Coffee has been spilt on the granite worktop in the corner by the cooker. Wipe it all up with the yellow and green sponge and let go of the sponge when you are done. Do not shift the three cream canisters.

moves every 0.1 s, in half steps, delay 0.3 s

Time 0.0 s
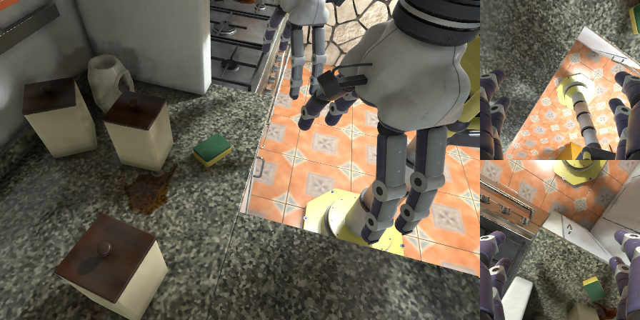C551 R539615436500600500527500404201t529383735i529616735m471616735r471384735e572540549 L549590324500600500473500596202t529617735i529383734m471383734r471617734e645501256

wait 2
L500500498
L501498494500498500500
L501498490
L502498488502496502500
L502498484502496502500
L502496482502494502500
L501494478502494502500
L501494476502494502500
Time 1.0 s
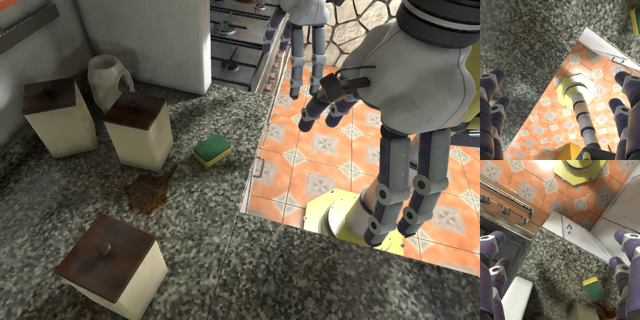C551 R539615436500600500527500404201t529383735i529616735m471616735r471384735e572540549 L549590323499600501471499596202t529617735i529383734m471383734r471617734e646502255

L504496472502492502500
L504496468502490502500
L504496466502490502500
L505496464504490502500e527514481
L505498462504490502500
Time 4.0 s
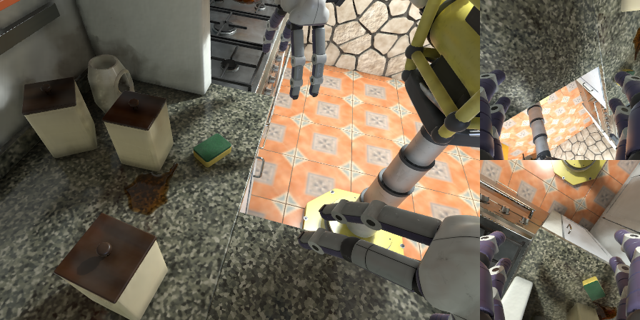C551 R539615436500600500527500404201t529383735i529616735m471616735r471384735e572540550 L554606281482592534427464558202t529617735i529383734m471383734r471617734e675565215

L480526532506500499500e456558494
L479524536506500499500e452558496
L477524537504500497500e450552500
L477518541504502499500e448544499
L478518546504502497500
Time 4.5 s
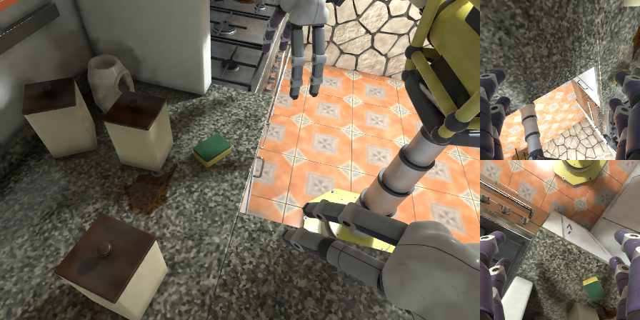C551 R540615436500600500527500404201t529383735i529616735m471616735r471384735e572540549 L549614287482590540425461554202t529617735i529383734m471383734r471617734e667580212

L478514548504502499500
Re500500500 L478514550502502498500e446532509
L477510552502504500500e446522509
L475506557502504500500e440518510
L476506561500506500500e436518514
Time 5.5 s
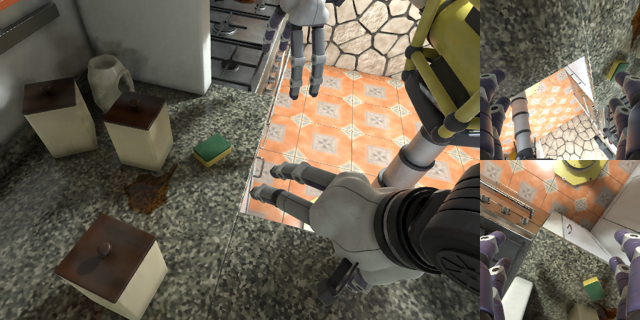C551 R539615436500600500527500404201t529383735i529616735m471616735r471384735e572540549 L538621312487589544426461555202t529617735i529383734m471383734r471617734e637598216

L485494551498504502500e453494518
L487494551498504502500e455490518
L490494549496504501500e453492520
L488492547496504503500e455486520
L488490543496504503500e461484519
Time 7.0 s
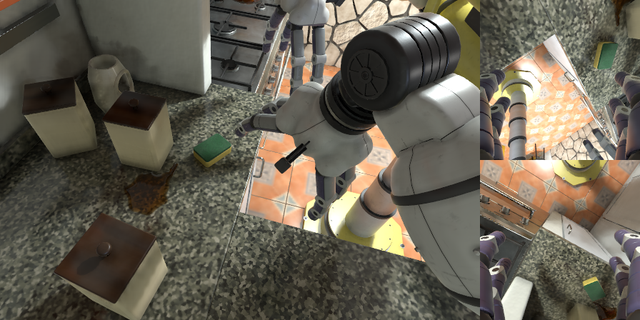C551 R540615436500600500527500404201t529383735i529616735m471616735r471384735e572541549 L529616346487593533433467567202t529617735i529383734m471383734r471617734e602589232

L498496518498500502500e486484512
L498494516498500504500e486488512
L498496514496502503500e489490509
L498496512e489490511
L499496508e493492507
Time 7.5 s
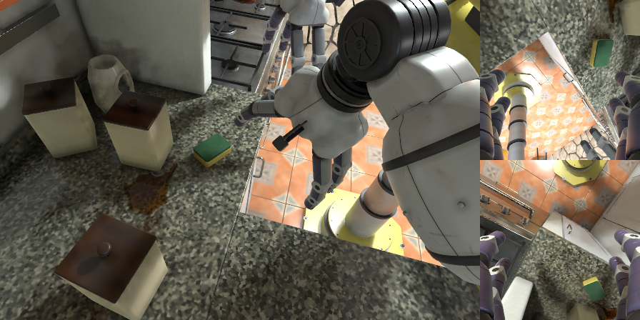C551 R539615436500600500527500404201t529383735i529616735m471616735r471384735e572540549 L528614352485594529434468569202t529617735i529383734m471383734r471617734e597584236

L499496506e498490504
L499500504500500502500e500492502
L500500502e498498504
L502500500500500500500
hold
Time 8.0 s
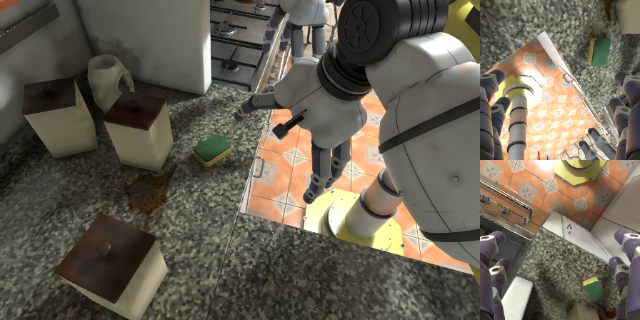C551 R539615436500600500527500404201t529383735i529616735m471616735r471384735e572540549 L527613354484595527435469570202t529617735i529383734m471383734r471617734e595582238

L500500500
hold
Lt500492500i500508500m500509500r500492500
L496502503t500488500i500512500m500512500r500488500
L493502505t500489500i500511500m500511500r500489500
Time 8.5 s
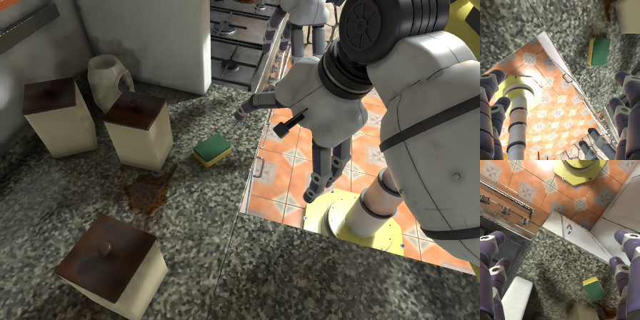C551 R540615436500600500527500404201t529383735i529616735m471616735r471384735e572540549 L527613354484595527436469570202t529617735i529383734m471383734r471617734e595582238

L487502510498500498500t500492500i500511500m500511500r500489500
L480500514t500494500i500511500m500511500r500489500
L473500521496500498500t500495500i500511500m500511500r500489500
L469502522t500494500i500511500m500511500r500489500
L466502526496500498500t500493500i500511500m500511500r500489500
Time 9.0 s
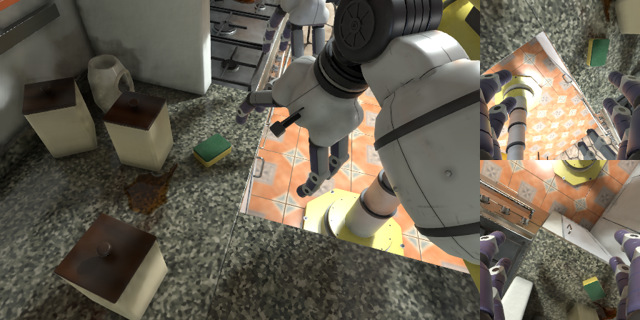C551 R539615436500600500527500404201t529383735i529616735m471616735r471384735e572540549 L526614356484595527435470570179t529603735i529398735m471398735r471602735e593581239

L464502528496498498500t500492500i500511500m500511500r500489500
L460504529496498498500t500492500i500511500m500511500r500489500
L456506529496498498500t500491500i500511500m500511500r500489500
L456508529496500498500t500491500i500512500m500512500r500489500
L456508531496500499500t500491500i500512500m500512500r500488500e464488544
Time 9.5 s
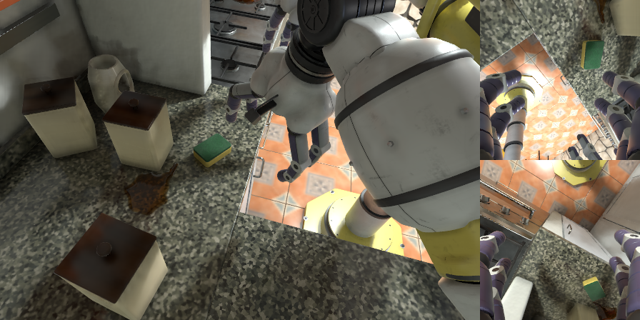C551 R539615436500600500527500404201t529383735i529616735m471616735r471384735e572540549 L518614361488596524434474571150t529592735i529416735m471416735r471584735e584580248

L455508533494498499500t500491500i500512500m500512500r500488500e466486544
L458508531494498499500t500490500i500505500m500505500r500495500
L460508529494500497500t500490500i500505500m500505500r500495500
L460510527496500498500t500490500r500496500
L462514525496498498500t500500499i500502500m500502500r500498500
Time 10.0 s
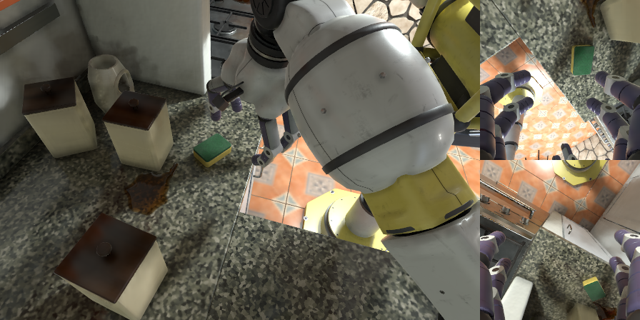C551 R539615436500600500527500404201t529383735i529616735m471616735r471384735e572540549 L506616369492598520433480571118t529577735i529434735m471434735r471566735e573578260

L465518524494498499500t500493499i500514498m500514498r500486498
L465518524494498499500t500495500i500501500m500501500r500499500
L469518524494500497500
L473518521494500497500
L476518517496498499500t500499500
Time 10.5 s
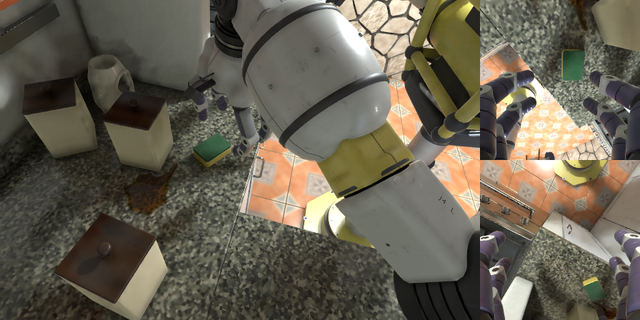C551 R539615436500600500527500404201t529383735i529616735m471616735r471384735e572540549 L496619375497599516432486572100t529567734i529441734m471441734r471559734e564577272

L480518516496498499500
L482518514496500498500
L484520512494500497500
L485520508
L489518509496498499500
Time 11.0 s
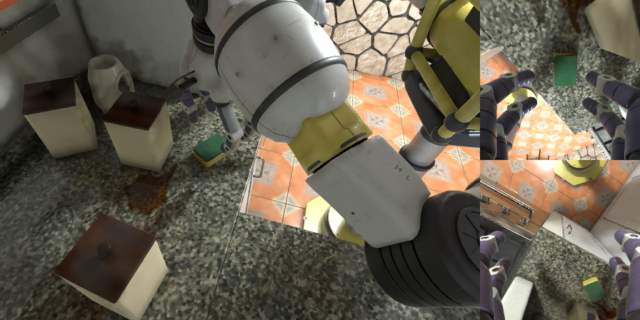C551 R539615436500600500527500404201t529383735i529616735m471616735r471384735e572540549 L490624380501599512431492572096t529561735i529440735m471440735r471560735e559577282

L491516507496500498500
L493514507496500498500
L493512505
L496510501498500500500
L498508502
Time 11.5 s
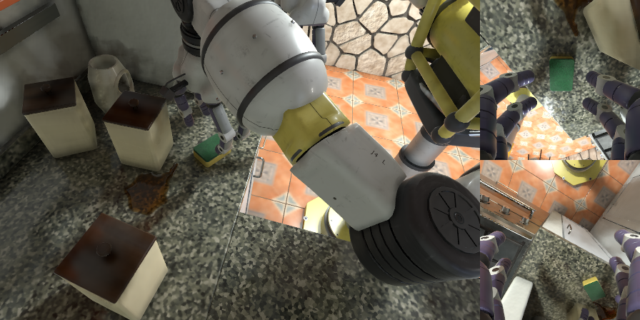C551 R540615436500600500527500404201t529383735i529616735m471616735r471384735e572540549 L486629382505600508431498572096t529561735i529439735m471440735r471560735e555578289

L498506502498500500500
L500504502
hold
L500500500
hold
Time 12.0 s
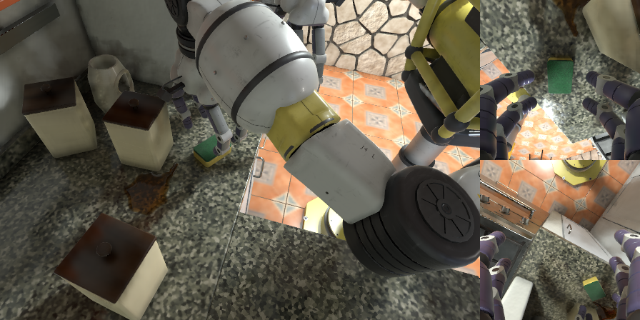C551 R539615436500600500527500404201t529383735i529616735m471616735r471384735e572540549 L485631383506600506431500572096t529561735i529439735m471440735r471560735e554578291

hold
Lt500495500i500505500m500505500r500495500
L502502500
L504506501t500495500i500505500m500505500r500495500
L506510501t500499500i500501500m500501500r500498500
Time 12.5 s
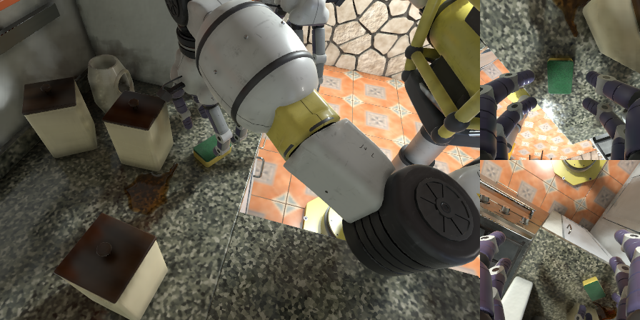C551 R539615436500600500527500404201t529383735i529616735m471616735r471384735e572540549 L485632383506600506431500572096t529561735i529439735m471440735r471560735e554578291

L506514503t500494499i500509499m500509499r500491499
L506518503t500497500i500503500m500503500r500498500
L504522501t500494500i500508499m500508499r500492499
L502526500t500501500i500498500m500498500r500502500
L502530500
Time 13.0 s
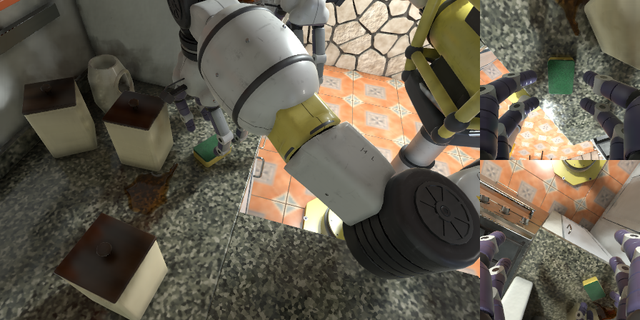C551 R539615436500600500527500404201t529383735i529616735m471616735r471384735e572540549 L486633384506600506431500572083t529554734i529446735m471446735r471553735e554579291

L502534500
L500536500
L496534501
L494532501
L494530499
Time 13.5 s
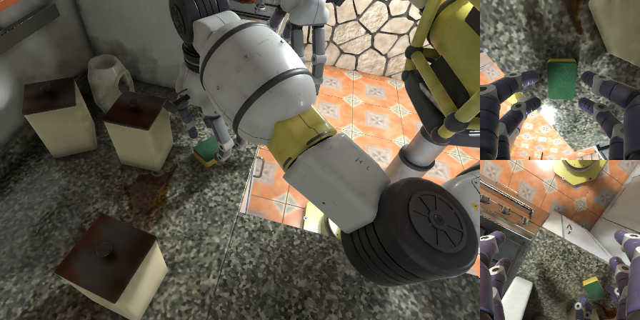C551 R539615436500600500527500404201t529383735i529616735m471616735r471384735e572540549 L487641384506600506430500572079t529553734i529448734m471448734r471552734e555583289

L494524497
L496516498
hold
hold
hold
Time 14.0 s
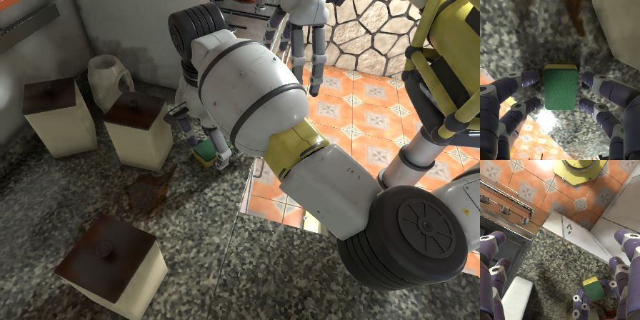C551 R539615436500600500527500404201t529383735i529616735m471616735r471384735e572540549 L486649384506600506431500572080t529553734i529447734m471448734r471552734e554587289

Lt500496500i500505500m500505500r500495500
hold
Lt500496500
Lt500496500i500505500m500505500r500495500
Lt500496500
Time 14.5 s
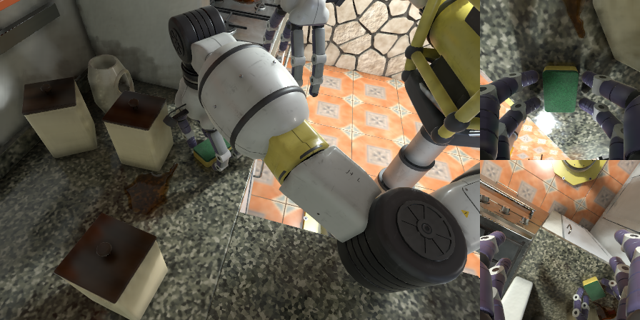C551 R539615436500600500527500404201t529383735i529616735m471616735r471384735e572540549 L486650384506600506431500572078t529552734i529448734m471448734r471551734e554587289

Lt500496500i500505500m500504500r500495500
Lt500496500i500504500m500504500r500496500
Lt500496500i500504500m500504500r500496500
Lt500496500i500505500m500504500r500495500
Lt500496500m500505500
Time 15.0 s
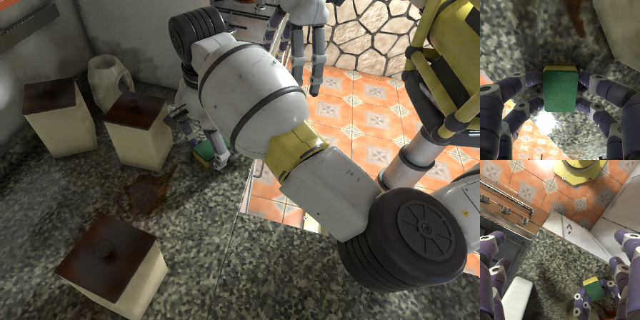C551 R539615436500600500527500404201t529383735i529616735m471616735r471384735e572540549 L486650384506600506431500572064t529545734i529456734m471456734r471544734e554587289

Lt500495500i500505500r500495500
Lt500495500i500505500m500505500r500495500
Lt500495500i500505500m500505500r500495500
Lt500495500i500506500m500506500r500494500
Lt500494499i500506499m500506499r500494499
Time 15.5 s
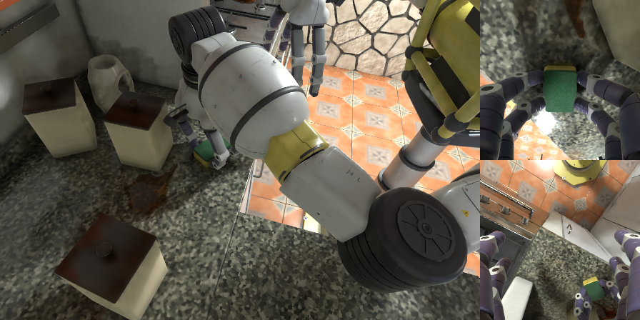C551 R539615436500600500527500404201t529383735i529616735m471616735r471384735e572540549 L486649384506600506431500572056t529541735i529459735m471459735r471540735e554587289

Lt500494499i500507499m500507499r500493499
Lt500499499i500502499m500507499r500498499
Lt500495499i500508498m500508498r500492498
Lt500487496i500519494m500518494r500481494
Lt500479493i500530490m500528490r500470490
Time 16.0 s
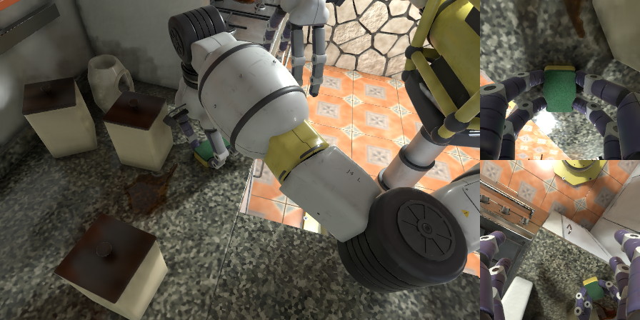C551 R539615436500600500527500404201t529383735i529616735m471616735r471384735e572540549 L485649384506600506431500572049t529536735i529462735m471462735r471537735e554587289

Lt500479492i500530489m500529489r500470489
Lt500482494i500525491m500524491r500475491
Lt500485495i500521492m500521493
Lt500486496i500520493r500480493
Lt500486496i500520493m500520494r500480493
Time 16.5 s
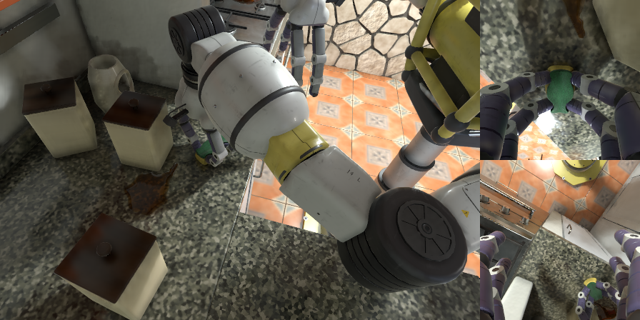C551 R539615436500600500527500404201t529383735i529616735m471616735r471384735e572540549 L486649384506600506431500572024t529526732i529476731m471476731r471523731e554587289

Lt500488496i500517494m500516494r500483494
Lt500498499i500504499m500504499r500496499
Lt500509502i500490503m500489503r500511503
Lt500512502i500486503m500485503r500515503
Lt500509501i500488502m500488502r500513502
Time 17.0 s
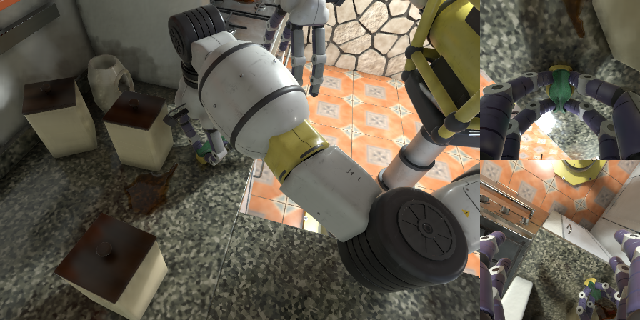C551 R540615436500600500527500404201t529383735i529616735m471616735r471384735e572540549 L486649384506600506430500572019t529523732i529479731m471479731r471520731e554587289

Lt500505501i500493501m500493501r500507501
Lt500502500i500497500m500497500r500503500
Lt500499499i500501499m500501499r500500499
Lt500494498i500508498m500508498r500493498
Lt500490498i500514497m500514497r500486497
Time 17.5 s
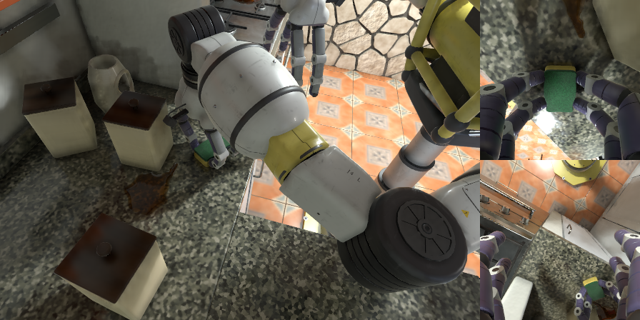C551 R539615436500600500527500404201t529383735i529616735m471616735r471384735e572540549 L486649384506600506431500572053t529539735i529461735m471460735r471540735e554587289

Lt500486497i500521495m500520495r500480495
Lt500486496i500521494m500521494r500479494
Lt500490497i500514496m500514496r500486496
Lt500494499i500508498m500507499r500493499
Lt500497500i500503500m500503500r500497500
